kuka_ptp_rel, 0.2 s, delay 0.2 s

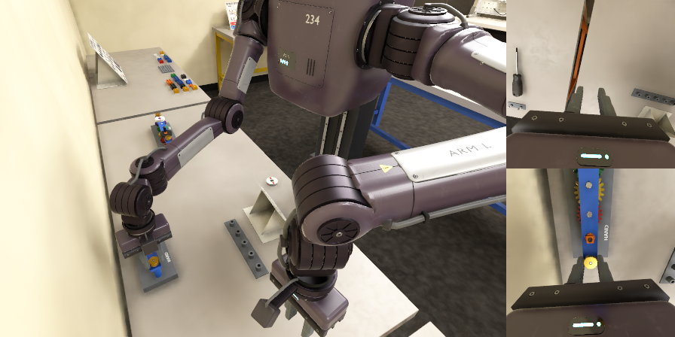R joints 31 -10 -17 55 -21 -87 134, 565 -20 84, -1 0 -100, -100 6 1, 23. L joints 87 69 -102 106 -76 -5 126, 430 344 211, 0 0 -100, 0 -100 0, 28. Torso joints 875. Base. Camera 630 475 699, -49 -63 -60, -79 61 0

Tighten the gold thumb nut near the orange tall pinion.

R: PTP_REL {A1 0.03, A2 0.02, A3 0.00, A4 -0.02, A5 0.29, A6 0.07, A7 0.26}
R: GRIP(0.4)
L: PTP_REL {A1 0.01, A2 0.01, A3 0.00, A4 0.05, A5 -0.01, A6 -0.02, A7 0.03}
